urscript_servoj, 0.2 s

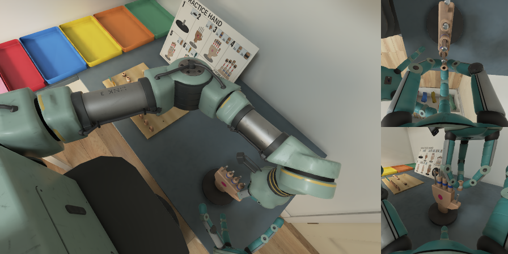R joints -26 41 -10 141 48 -12 109, 357 -147 164, 76 64 0, 56 -66 -50, 142, tips 0 -109 127, 96 55 129, -96 55 129. L joints 86 -9 -84 82 -134 118 86, 424 -148 169, -1 0 -100, 82 57 0, 11, tips 0 14 145, 12 -7 146, -11 -6 146. Torso joints 358. Base. Camera 199 -54 690, 38 29 -88, 75 -65 11
servoj([-0.4590, 0.7223, -0.1797, 2.4618, 0.8411, -0.2174, 1.9020]) # right
rq_move(0) # right
set_thumb([0.000, -0.109, 0.127]) # right
set_index([0.096, 0.055, 0.129]) # right
set_middle([-0.096, 0.055, 0.129]) # right
servoj([1.5059, -0.1543, -1.4708, 1.4387, -2.3407, 2.0587, 1.5027]) # left
rq_move(235) # left
set_thumb([0.000, 0.014, 0.145]) # left
set_index([0.012, -0.007, 0.146]) # left
set_middle([-0.011, -0.006, 0.146]) # left
set_torso([0.358])
set_base([0.000, 0.000, 0.0000])

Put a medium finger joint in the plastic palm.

set_index([0.095, 0.055, 0.129]) # right
set_middle([-0.095, 0.055, 0.129]) # right
servoj([1.4902, -0.1526, -1.4786, 1.4401, -2.3493, 2.0460, 1.5091]) # left
rq_move(255) # left
set_thumb([0.000, 0.008, 0.142]) # left
set_index([0.003, -0.002, 0.141]) # left
set_middle([-0.003, -0.003, 0.142]) # left
set_base([0.000, 0.000, 0.0003])
